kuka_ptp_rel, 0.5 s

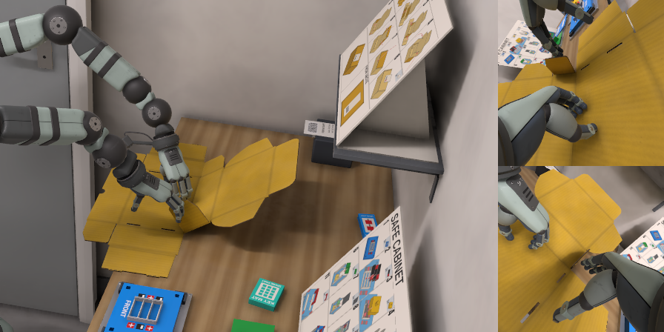R joints 113 -1 51 68 38 -4 -14, 631 40 849, -2 17 -98, 99 11 0, 81, tips 13 -11 103, 18 89 104, 4 90 105, -10 90 103. L joints 116 16 15 71 -8 -24 -60, 639 180 796, 6 10 -99, -63 78 4, 29, tips 13 -18 104, 18 -60 105, 4 -61 105, -10 -61 102. Torso joints 614. Base. Camera 898 -1205 1812, -5 84 -54, 99 13 10

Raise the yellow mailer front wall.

R: PTP_REL {A1 3.23, A2 11.01, A3 -1.71, A4 20.43, A5 -10.30, A6 18.02, A7 -9.63}
R: GRIP(52.2)
R: SET_thumb({thumb_x 0.1, thumb_y 21.8, thumb_z 1.4})
R: SET_index({index_x -0.5, index_y -17.1, index_z 1.4})
R: SET_middle({middle_x 0.8, middle_y -17.7, middle_z 0.0})
R: SET_ring({ring_x 0.6, ring_y -17.0, ring_z 0.1})
L: PTP_REL {A1 -0.04, A2 0.06, A3 -0.02, A4 0.02, A5 -0.05, A6 0.04, A7 -0.04}
L: GRIP(39.4)
L: SET_index({index_x 0.0, index_y -1.1, index_z 0.4})
